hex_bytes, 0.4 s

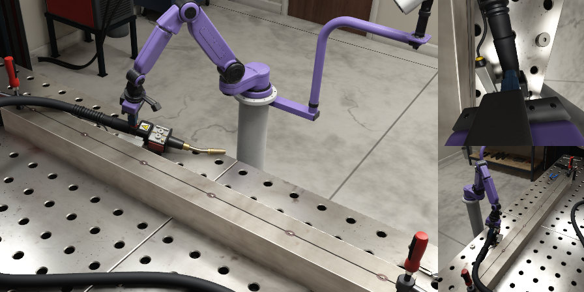R -283 1083 1667, -15 96 25, 30 -20 93, 0. Camera 1186, 1 58 82, 100 -2 0

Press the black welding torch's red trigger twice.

8077FC7B3800800800FFF
